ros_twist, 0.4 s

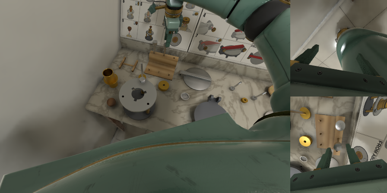R 579 -252 975, -1 0 -100, 97 -24 -1, 42. L 119 235 468, 0 0 -100, 0 -100 0, 110. Base. Head -15 64. Camera 127 -16 1350, 42 -11 -90, -26 -97 0

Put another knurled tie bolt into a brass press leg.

right_twist: {linear: {x: 0.002, y: -0.003, z: -0.029}, angular: {x: 0.00, y: 0.00, z: 0.00}}
right_gripper: {position: 0.042}
left_twist: {linear: {x: 0.000, y: 0.000, z: 0.000}, angular: {x: 0.00, y: 0.00, z: 0.00}}
left_gripper: {position: 0.110}
cmd_vel: {linear: {x: 0.000, y: 0.000}, angular: {z: 0.000}}
head: {pan: 0.00, tilt: 0.00}
